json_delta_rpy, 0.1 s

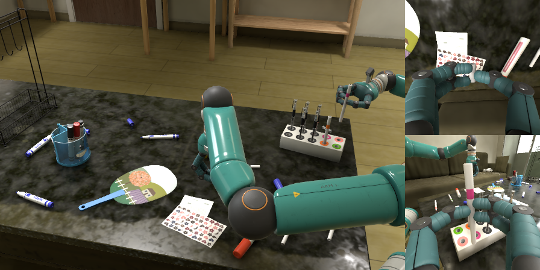R 580 -159 622, 0 100 -1, 100 0 4, 2, tips 0 -12 128, 12 8 130, -12 8 130. L 579 381 581, 0 0 -100, -85 -53 0, 3, tips 0 11 129, 12 -8 130, -12 -10 131. Base. Camera -35 905 1277, 65 -51 -57, -62 -79 0

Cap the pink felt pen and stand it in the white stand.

{"right": {"position": {"x": 1.8, "y": 12.3, "z": -7.3}, "rotation": {"roll": 0.5, "pitch": 0.6, "yaw": 0.0}, "grip": 0.00}, "left": {"grip": 0.00}}
